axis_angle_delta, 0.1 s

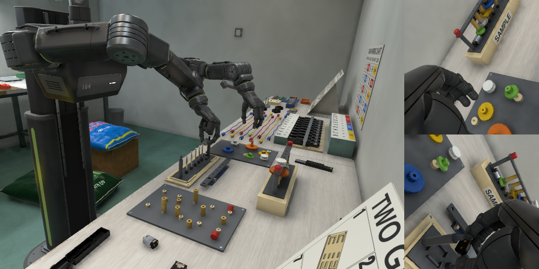R 503 78 74, -3 -31 -95, 100 0 -3, 15, tips 13 26 104, 20 52 105, 6 53 105, -8 35 50, -18 34 45. L 602 239 113, 0 0 -100, -87 50 0, 46, tips 12 -10 105, 20 -68 105, 5 -69 105, -8 -34 55, -18 -33 50. Base. Camera 829 -677 377, -39 86 -33, 90 43 6

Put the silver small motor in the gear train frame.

right position: 0.0 0.0 -0.8; rotation: 0.66 0.73 -0.17 0.1; gripper: 0.1; thumb: 0.0 0.6 -0.1; index: 0.0 -0.2 -0.1; middle: 0.0 -0.3 -0.1; ring: 0.0 0.0 0.0; little: 0.0 0.0 0.0
left position: 0.0 0.0 0.0; gripper: 4.7; thumb: 0.0 0.0 0.0; index: 0.0 0.0 0.0; middle: 0.0 0.0 0.0; ring: 0.0 0.0 0.0; little: 0.0 0.0 0.0
base: 0.0 0.0 0.0
